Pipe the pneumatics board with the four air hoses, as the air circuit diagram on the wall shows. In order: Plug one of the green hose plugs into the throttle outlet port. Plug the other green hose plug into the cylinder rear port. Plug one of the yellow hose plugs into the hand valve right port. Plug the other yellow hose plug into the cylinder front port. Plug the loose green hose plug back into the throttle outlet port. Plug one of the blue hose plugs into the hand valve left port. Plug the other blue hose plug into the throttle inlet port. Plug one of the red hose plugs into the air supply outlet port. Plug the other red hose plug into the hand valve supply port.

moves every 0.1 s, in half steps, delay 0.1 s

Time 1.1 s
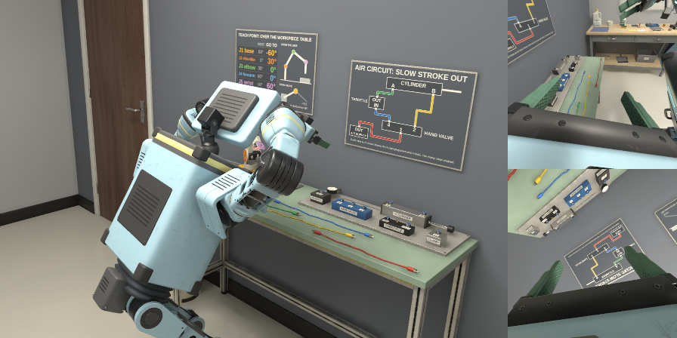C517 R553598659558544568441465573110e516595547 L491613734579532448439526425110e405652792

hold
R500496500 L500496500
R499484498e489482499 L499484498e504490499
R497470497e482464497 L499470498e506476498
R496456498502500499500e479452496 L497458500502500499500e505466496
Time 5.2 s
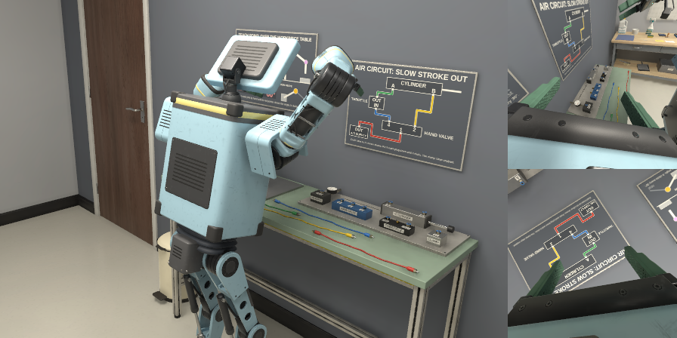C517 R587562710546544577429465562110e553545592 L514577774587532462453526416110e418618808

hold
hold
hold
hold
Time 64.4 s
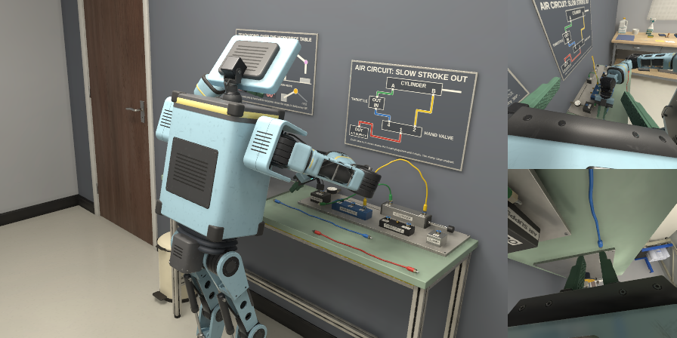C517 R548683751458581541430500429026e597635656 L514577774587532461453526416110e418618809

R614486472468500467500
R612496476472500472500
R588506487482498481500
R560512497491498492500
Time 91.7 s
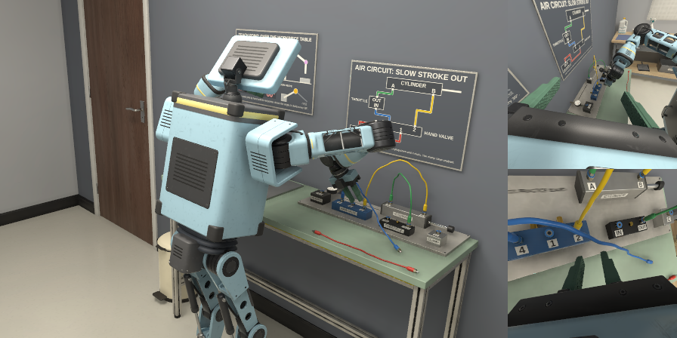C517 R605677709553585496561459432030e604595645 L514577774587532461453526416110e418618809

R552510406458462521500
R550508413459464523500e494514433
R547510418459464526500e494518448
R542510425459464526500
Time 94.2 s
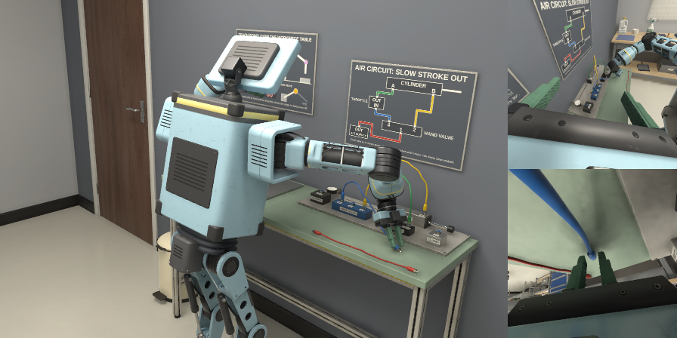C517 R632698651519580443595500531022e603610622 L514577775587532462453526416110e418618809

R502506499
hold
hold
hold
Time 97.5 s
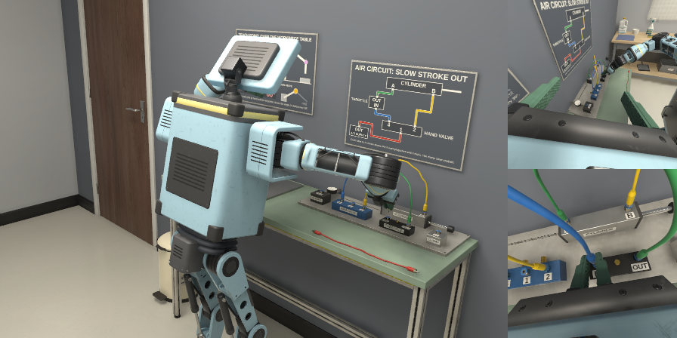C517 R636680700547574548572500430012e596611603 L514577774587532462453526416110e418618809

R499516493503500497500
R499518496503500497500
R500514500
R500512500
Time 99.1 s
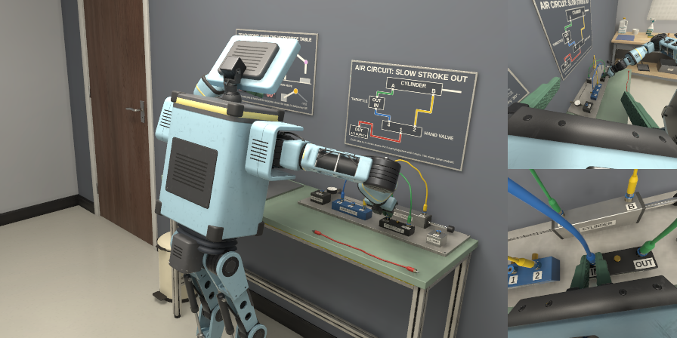C517 R636687699550570551572500430012e597613604 L514578775587532462453526416110e418618809

R499498498
R499496498
hold
hold
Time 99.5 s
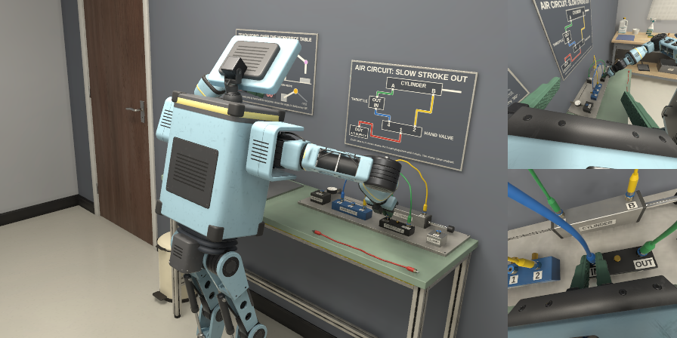C517 R636687699548572550572500430012e597613604 L515578775587532462453526416110e418618809

hold
R500500500
hold
hold
hold
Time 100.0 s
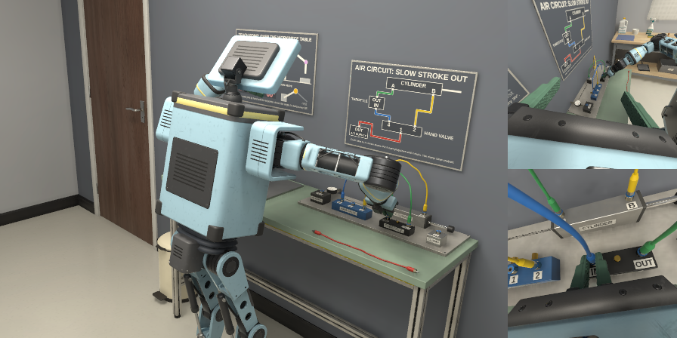C517 R636687699548572550572500430012e597613604 L514577774587532462453526416110e418618809

R499500498500500500518
hold
hold
R500500500
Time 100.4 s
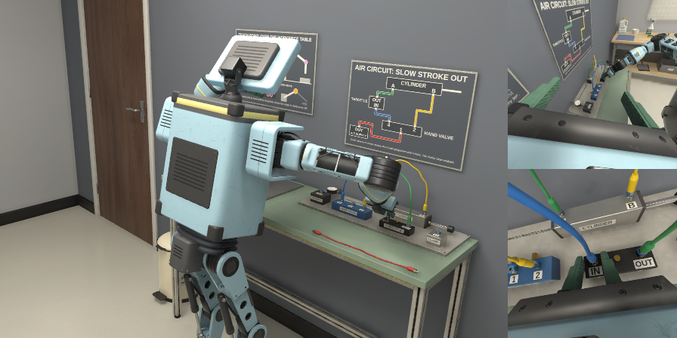C517 R636687699548572550572500430030e597613604 L514577774587532462453526416110e418618809

hold
R491486492
R479468478
R469462471505510512500
R462466469510522525500
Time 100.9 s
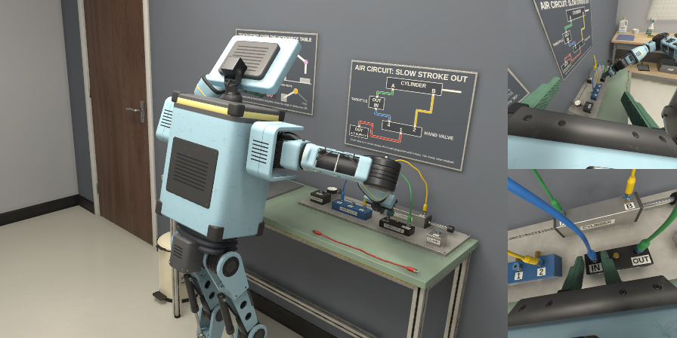C517 R634684697548572550572500430030e595612600 L515577775587532461453526416110e418618809

R451478468514528535500
R441490468516532541500
R431498469515532547500
R421502469515530550500
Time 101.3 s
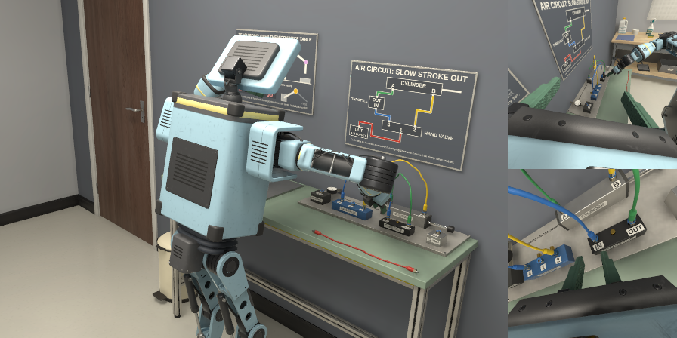C517 R625679690542577548557520420030e590610592 L514577775587532461453526416110e418618809

R418506469513528551500
R419508471509524552500
R420510472507522553500
R422510474506522555500
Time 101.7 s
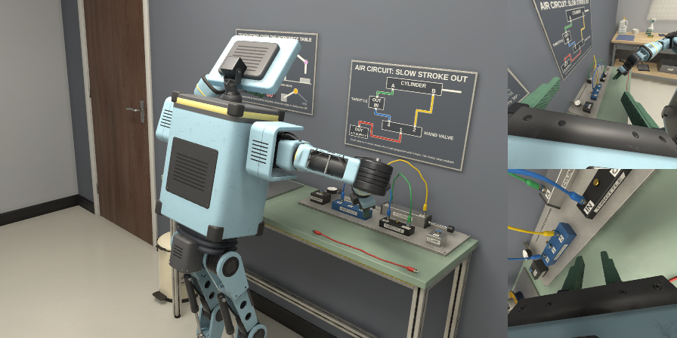C517 R605679683520584550521546414030e584609584 L514577774587532461453526416110e418618809

R427510477504522556500
R431510479503520554500
R437510479502520556500e487504485
R442510483500520557500e490506488
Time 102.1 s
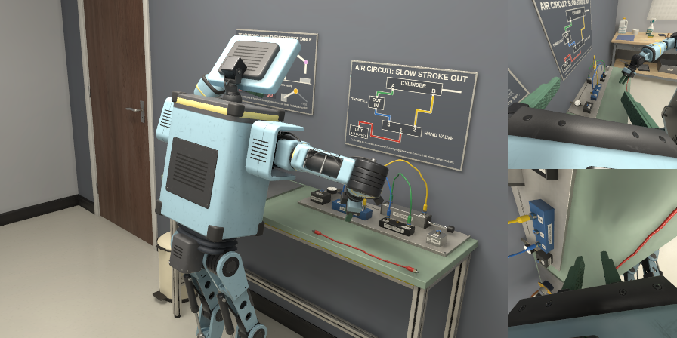C517 R588682678493585552485551415030e579607578 L514577774587532461453526416110e418618809

R449510488499520555500
R456512490496522555500
R461514493496522555500
R466512497495520553500
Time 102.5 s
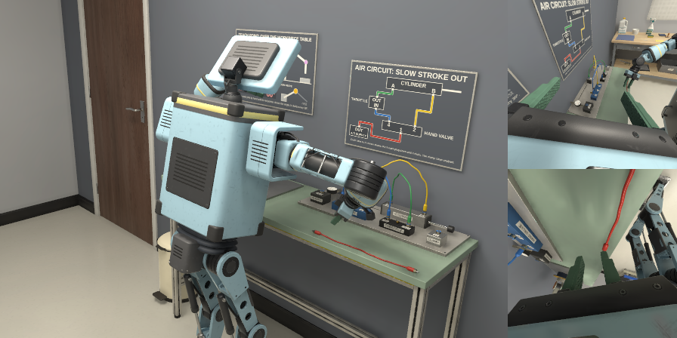C517 R577684675468577555452537421030e578608577 L514577774587532462453526416110e418618809

R476512502496516542500
R484514503497512531500
R491510502498508517500
R496504501
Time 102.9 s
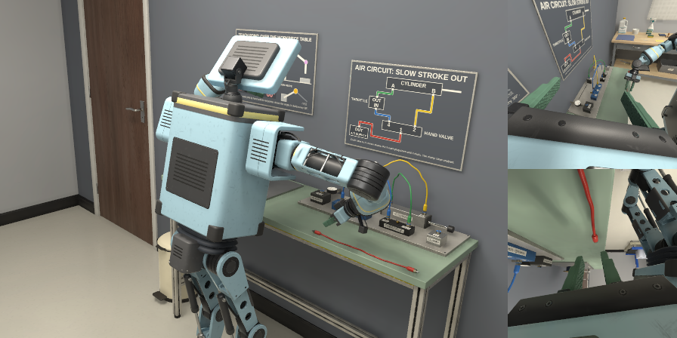C517 R571687675452565559433516428030e581609580 L514577774587532462453526416110e418618809

R498500501501500502500
hold
hold
R488512507499500498491
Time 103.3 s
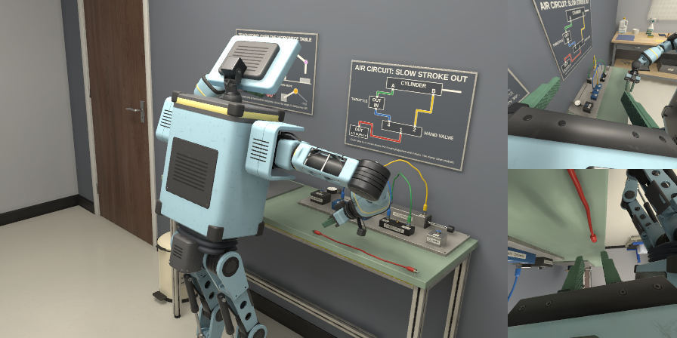C517 R570687675451563560431514429030e581610581 L514577774587532462453526416110e418618809

R477524516
R474532522499502498500
R477534522499502498500
R478534521
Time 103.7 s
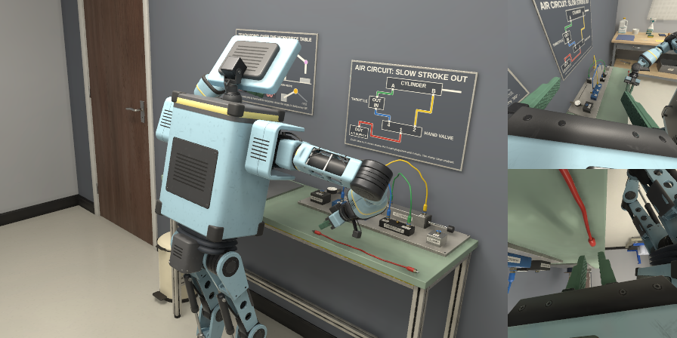C517 R567692678452564559431514429021e584611584 L514577774587532462453526416110e418618809

R481532518
R487524513
R492516509
R497510505499500498500
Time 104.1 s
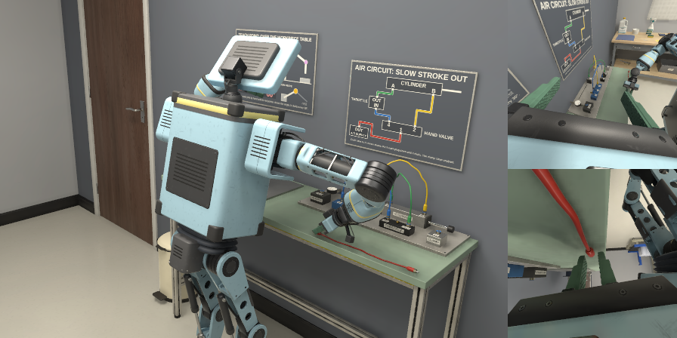C517 R563698682452565559431514429021e589614590 L514578775587532462453526416110e418618809

hold
R500502500
hold
R500500500
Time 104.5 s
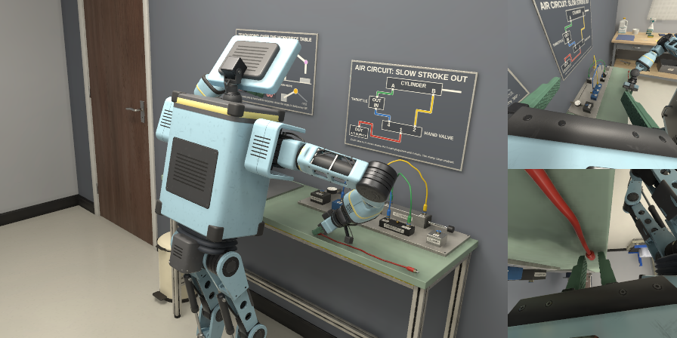C517 R562700683452565559431514429021e589615591 L514577774587532462453526416110e418618809

hold
R500500500500500500478
hold
hold
hold
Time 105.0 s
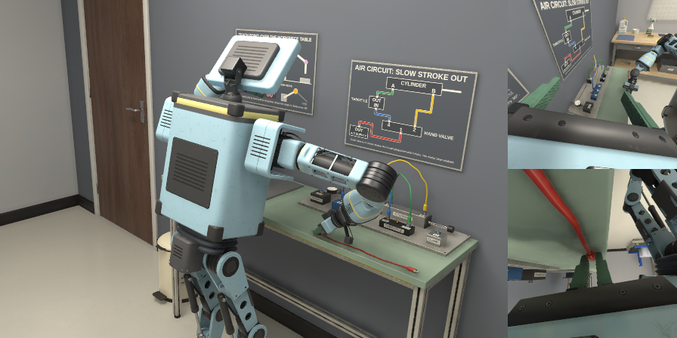C517 R562700683452565559431514429013e589615591 L514577774587532462453526416110e418618809

R501496502
R501474507499500496500
R501450517500498490500
R502446527498494478500
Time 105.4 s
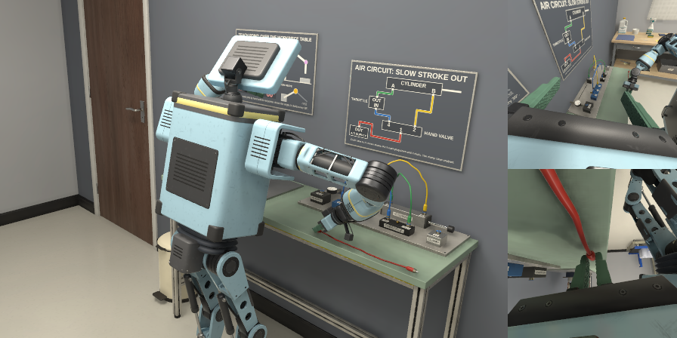C517 R562696684454567558432515429013e589614591 L515577774587532462453526416110e418618809

R502452534497490468500
R505456537498490466500
R508458548495492463500
R509462565493492457500e545484574
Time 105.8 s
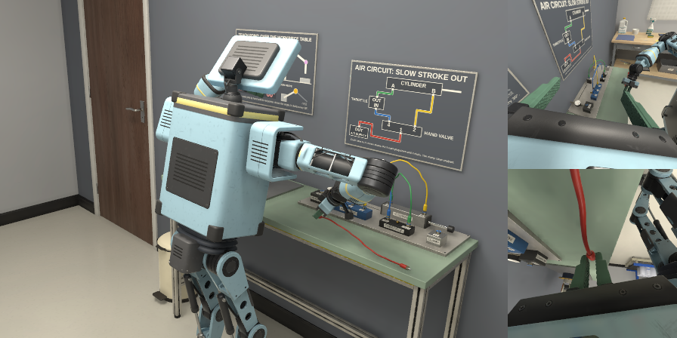C517 R563685692467577554442528424013e590611591 L514577774587532462453526416110e418618809

R513464580492492452500e556478607
R518466594489494449500
R518472607487494449500
R518478614484494449500e529468691
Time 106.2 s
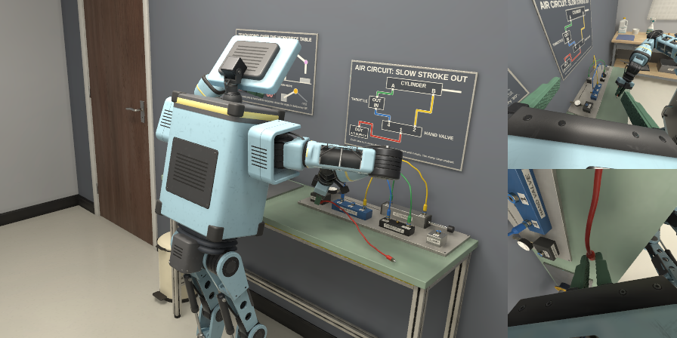C517 R567678711494588547460541418013e601607614 L515578774587532462453526416110e418618809

R519484611481494451500e504462691
R517490610478494454500e480464684
R517496610473494455500e458468679
R519500608468492454500e437474673
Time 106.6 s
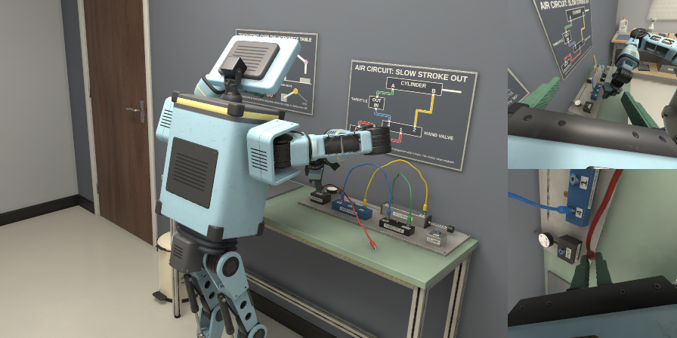C517 R571674733521591535477539411013e603600655 L515577775587532462453526416110e418618809

R520502603463490455500e419484657
R519504590459488456500e409494639
R517510569459488459500e412506613
R513516541466488468500e432516579
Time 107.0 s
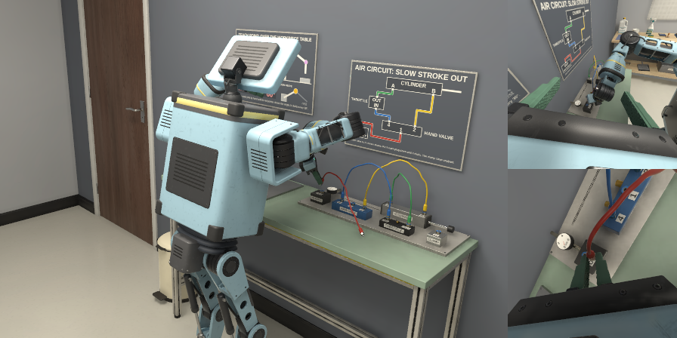C517 R575674757553584510495514401013e586596690 L514577775587532462453526416110e418618809

R512514521478490479500e456514544
R509510505488494489500
R503508500
R500508497
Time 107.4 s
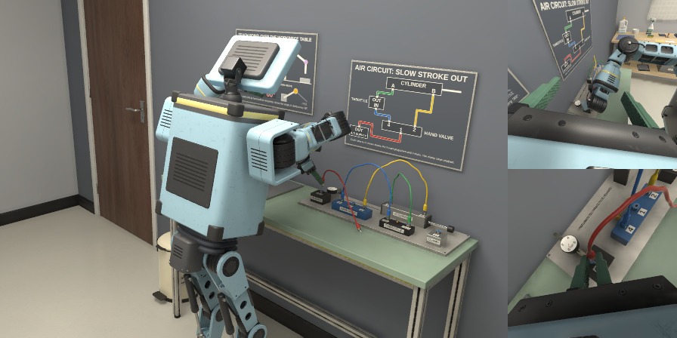C517 R577676762564577501502500400013e575598701 L514577774587532462453526416110e418618809

hold
hold
hold
hold
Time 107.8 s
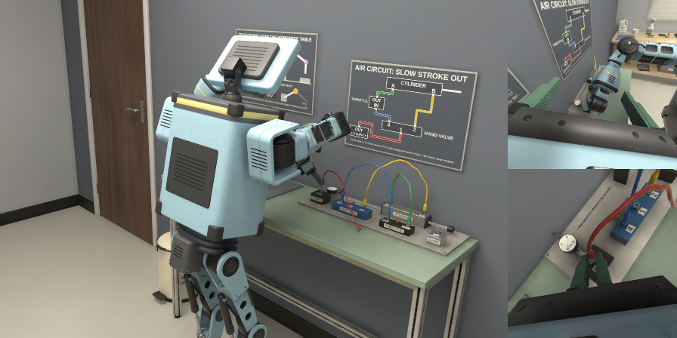C517 R577677761564577501502500400013e575599701 L514577775587532462453526416110e418618809

hold
hold
hold
hold
hold
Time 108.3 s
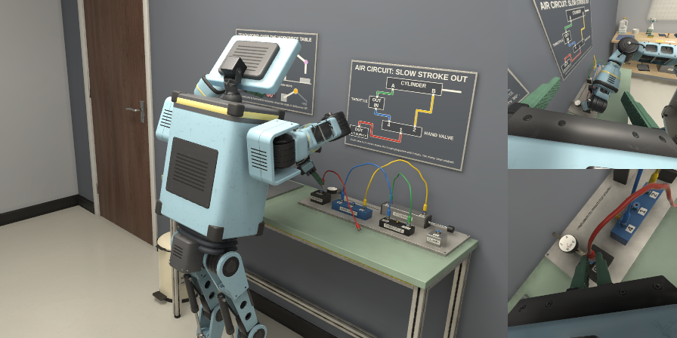C517 R577677761564577501502500400013e575599701 L514577774587532462453526416110e418618809

hold
hold
hold
hold
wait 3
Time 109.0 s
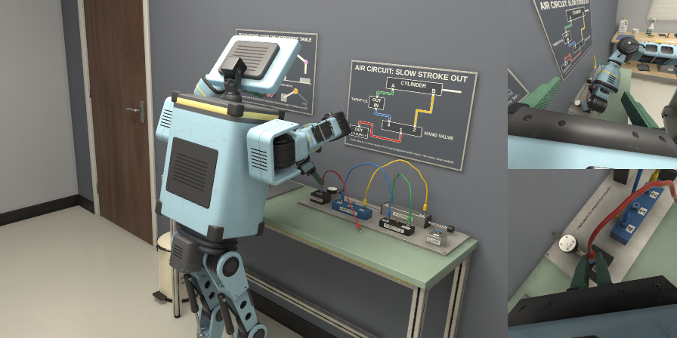C517 R577677761564577501502500400013e575599701 L514577774587532462453526416110e418618809

hold
hold
hold
R501504507500500497500
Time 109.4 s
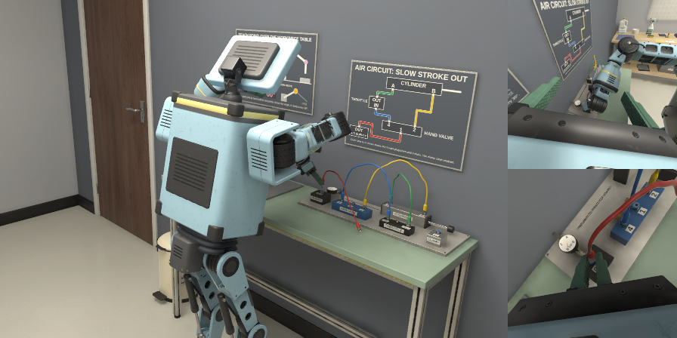C517 R577677761564577501502500400013e575599701 L514577774587532462453526416110e418618809

R500510513501500494500
R499512508
R498512504
R501512502
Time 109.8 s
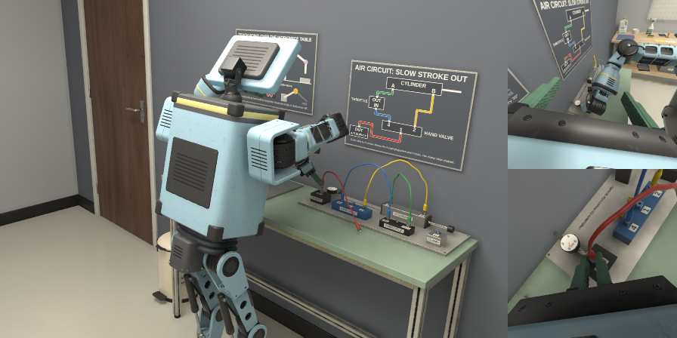C517 R577679763566575501502500400013e574601703 L514578775587532462453526416110e418618809

R500512500
R500510500
R500512500
R498518501
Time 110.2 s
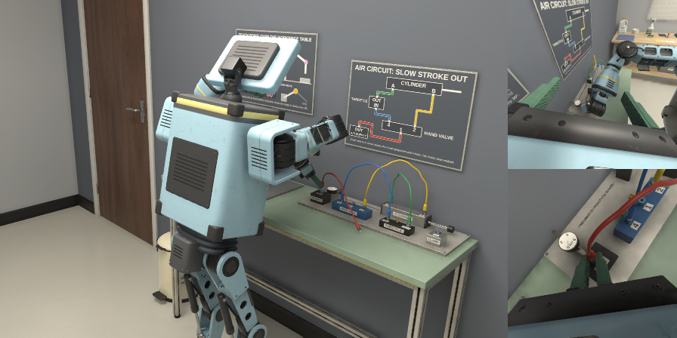C517 R577681763566575501502500400013e573602703 L514577774587532462453526416110e418618809

R497526500
R497528500
R497530500
hold
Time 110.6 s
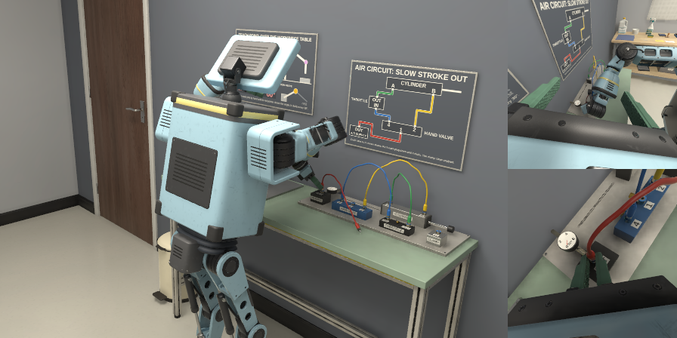C517 R577684763568573501502500400013e572604704 L514577774587532462453526416110e418618808

hold
R497514500
R497506500
R498500501
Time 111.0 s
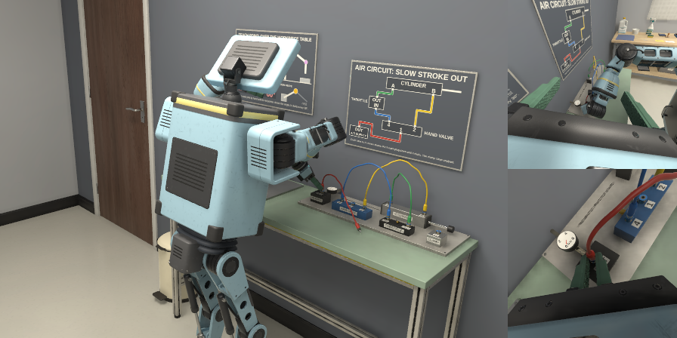C517 R577684763568573501502500400013e572605704 L514578774587532462453526416110e418618808

R498496501
hold
R498496501500500500500
hold
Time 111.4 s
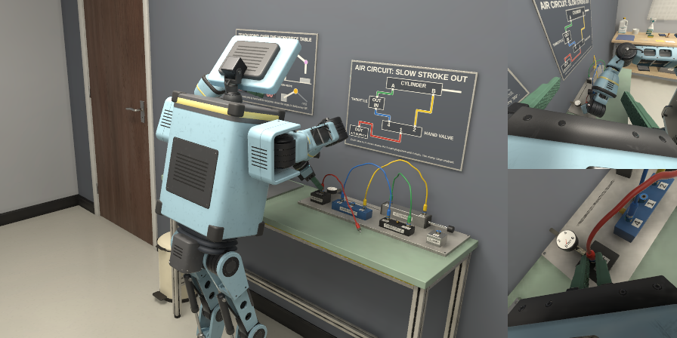C517 R578684763566575501502500400013e573604704 L515577775587532462453526416110e418618809

hold
R497504500
R496512501e494502505
R496518501
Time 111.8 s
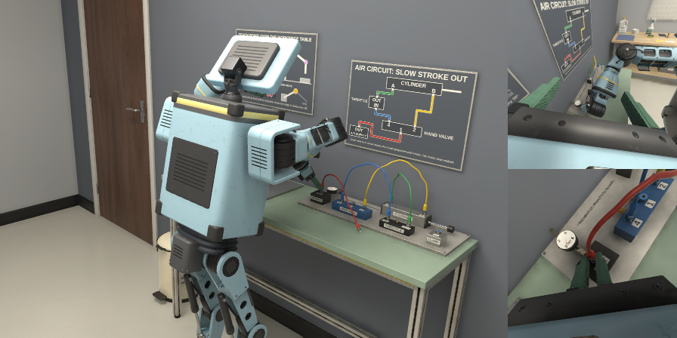C517 R577684763567575501502500400013e573605704 L514577774587532462453526416110e418618809

R496522501
hold
hold
R497516500
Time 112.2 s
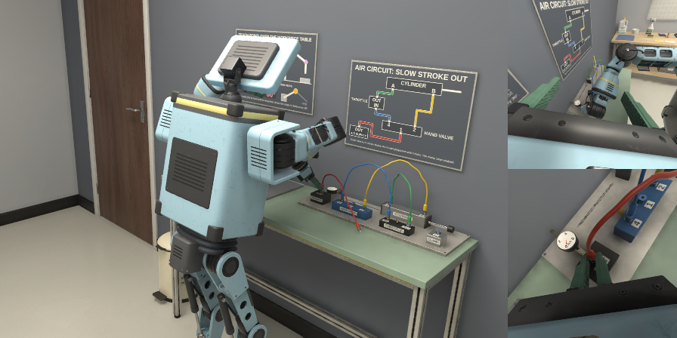C517 R577684763568573501501500400013e572604705 L514577774587532462453526416110e418618808

R497508500
R497504500
R497502500
hold
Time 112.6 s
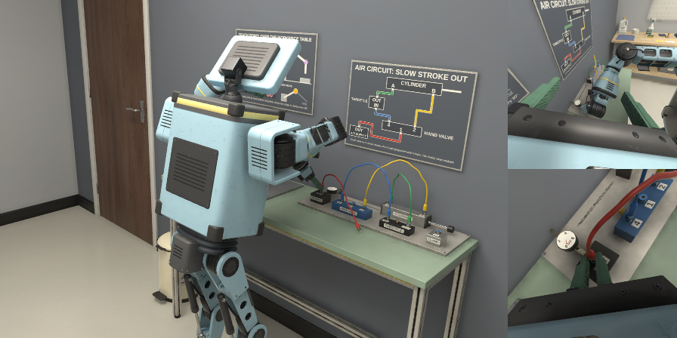C517 R577684763567574501502500400013e573604704 L515578775587532462453526416110e418618809

hold
hold
hold
R497502500498500501517
hold
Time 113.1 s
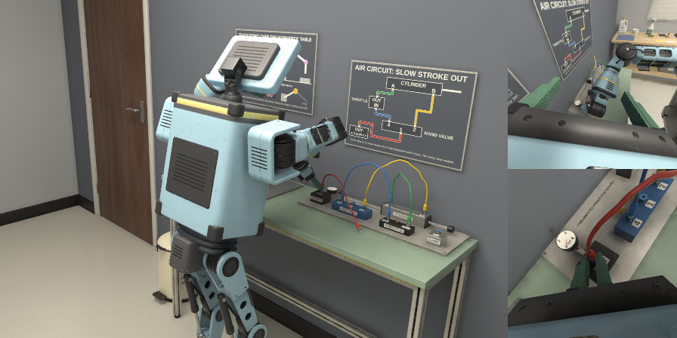C517 R578684763567574501502500400013e573604704 L514577774587532462453526416110e418618809

hold
hold
R492492499
R476474499
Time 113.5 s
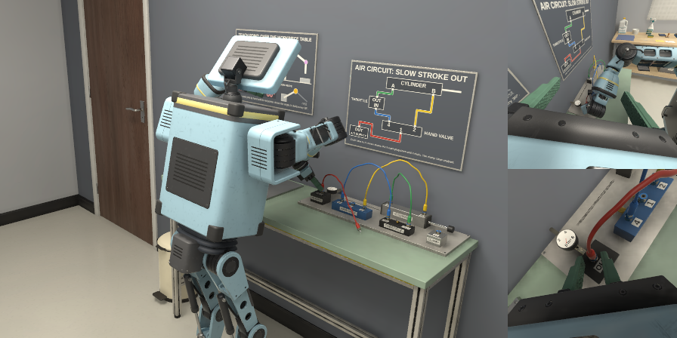C517 R577684763566575501502499400030e573604704 L514577774587532462453526416110e418618809

R470462491497490500500
R474462480489472499500e510456487
R495470455479456499500e529448469
R520484424472450500500e551450445
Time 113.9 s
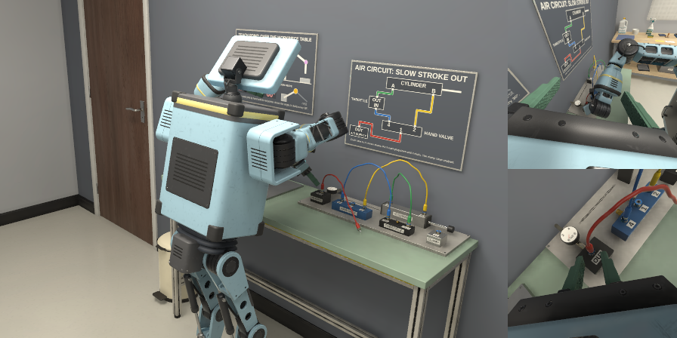C517 R571677761566575505512496401030e573598703 L514577775587532461453526416110e418618809

R543496401464452501500e563456428
R552500390463456502500e561460419
R554504386460458505500e562470405
R555508388455462508500e563496397
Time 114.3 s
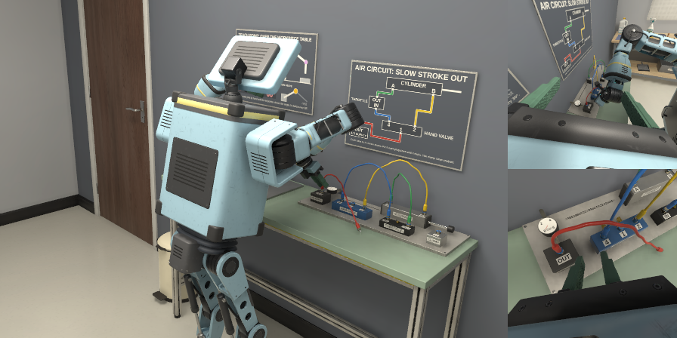C517 R579674741563577510547473416030e586587688 L515577774587532461453526416110e418618809

R555510390454462510500e561516391
R550514397452464514500e552526396
R546512411450466515500e537524410
R541514420450466515500e526528424
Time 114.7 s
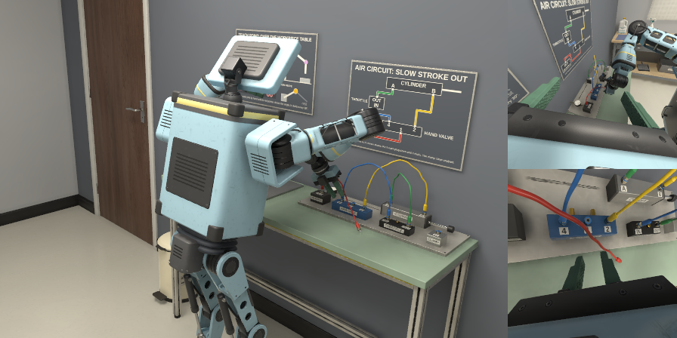C517 R590676717554584500571454446030e598589665 L515578774587532462453526416110e418618809

R534518431450466518500e515524446
R528520443450466521500e510526468
R520520458456472518500e507524486
R513522474469480513500e503516500
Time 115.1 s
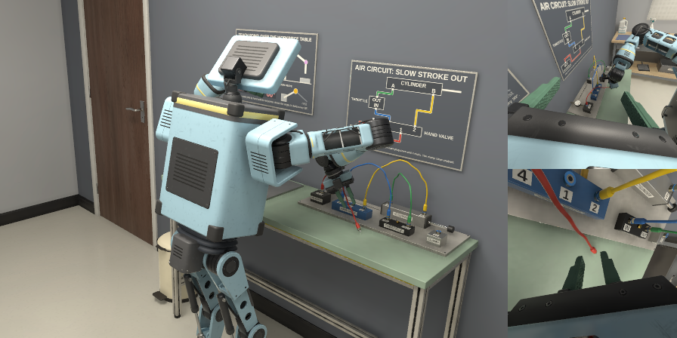C517 R598680702544587480587452485030e603595652 L514577774587532462453526416110e418618809

R508512488482488507500
R502508496493494504500
R500504500
hold
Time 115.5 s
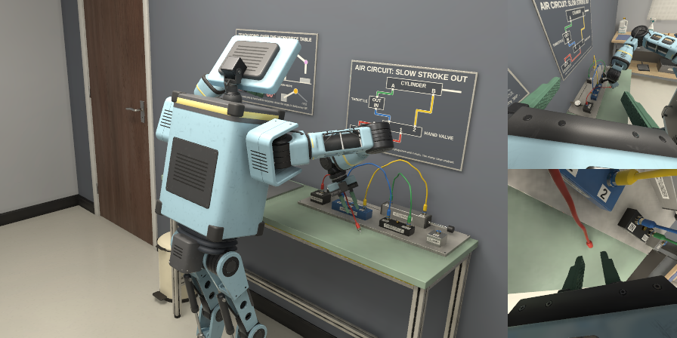C517 R600683698541586470591458502030e603597653 L514577774587532462453526416110e418618809

hold
R506516492500500500492
R513532484e504528486
R516542482497502500500e506542482
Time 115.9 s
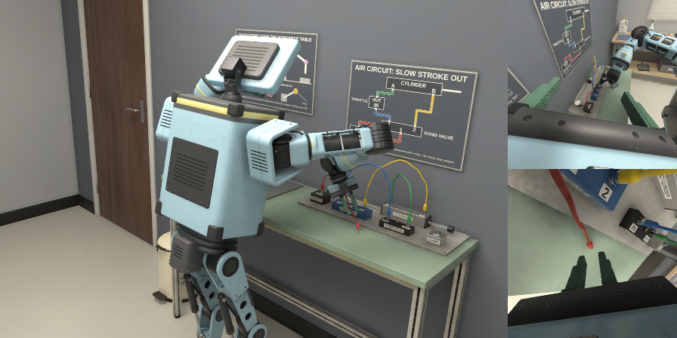C517 R601686697541586470591458502022e603598652 L514577775587532462453526416110e418618809

R519546482
R516544485
R513538487
R509528492
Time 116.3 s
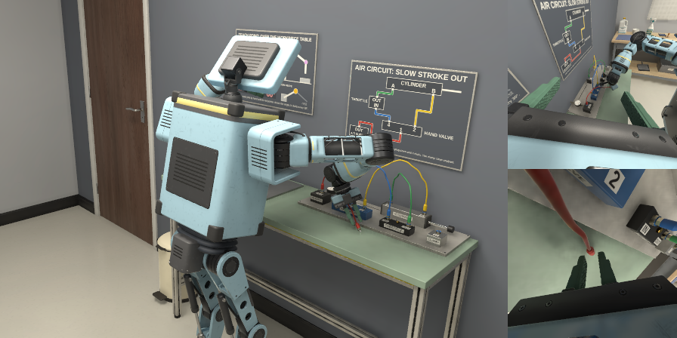C517 R604695693541586469591458502022e604605649 L514577774587532462453526416110e418618809

R506520495e501518494
R504512499e501520492
R502506499e501516492
Re501508494
